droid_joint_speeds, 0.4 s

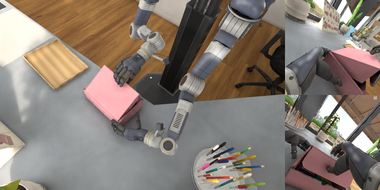R joints 20 11 -71 114 -47 -72 53, 475 -16 903, 58 -2 -82, 82 -2 58, 45, tips 14 17 124, 21 76 126, 4 77 125, -13 77 122, -28 79 109. L joints 4 43 22 34 58 -91 -28, 564 80 804, -42 -84 -34, -90 45 0, 96, tips 15 13 123, 21 -107 124, 4 -106 125, -12 -107 122, -28 -104 102. Torso joints 531. Base. Camera 807 282 1554, -45 -26 -86, -65 75 11

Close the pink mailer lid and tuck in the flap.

[0.00, -0.01, 0.00, -0.01, -0.02, 0.01, 0.02, 0.53, 0.004, -0.002, -0.001, 0.000, 0.000, 0.000, 0.000, 0.000, 0.000, 0.000, 0.000, 0.000, 0.000, 0.000, 0.000, 0.00, 0.00, 0.00, 0.00, 0.00, 0.00, 0.00, 0.00, 0.000, 0.000, 0.000, 0.002, 0.004, 0.002, 0.000, 0.000, 0.000, 0.000, 0.000, 0.000, 0.000, 0.000, 0.000, 0.000, 0.000, 0.000, 0.000]
